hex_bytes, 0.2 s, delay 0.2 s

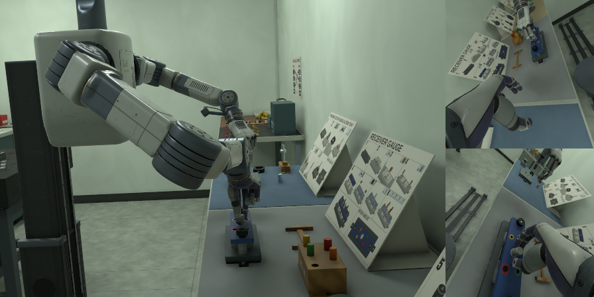R 27 390 1232, 1 100 1, 24 -1 97, 27, tips 15 26 124, 24 68 125, 6 68 125, -10 41 61, -21 39 57. L 46 312 1613, 0 100 0, -41 0 91, 68, tips 15 -5 124, 23 -88 125, 6 -88 125, -10 -40 65, -22 -39 59. Base. Camera 475, -1 16 99, 100 5 0

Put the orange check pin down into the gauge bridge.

6C56FA72E80D81289EB038008008008008008008008008008017FD80E7FC7FD80F8008008008008008004B5800800800800800800800800800800800800800800800800800800
